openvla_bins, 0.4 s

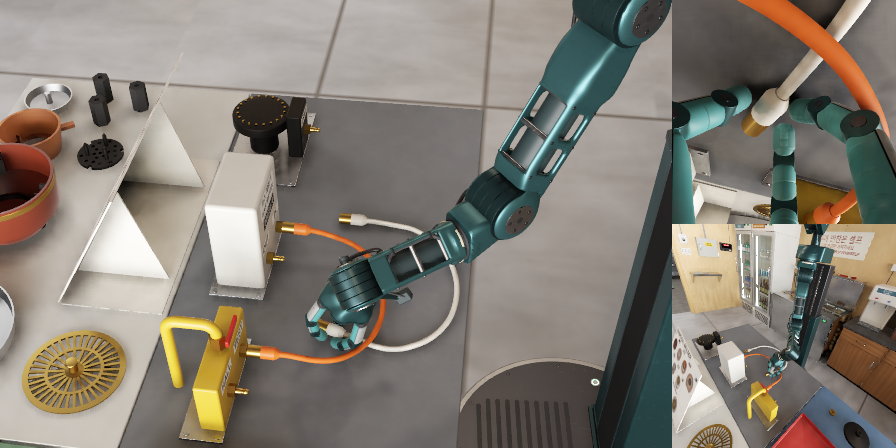R -7 185 1614, -27 61 74, -36 65 -67, 27, tips 0 -37 153, 12 7 153, -12 7 152. Base. Camera 2070, -3 -72 -69

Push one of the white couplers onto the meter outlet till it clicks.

128 128 128 128 128 128 27 128 141 130 126 127 128 130 127 128 128 128 128
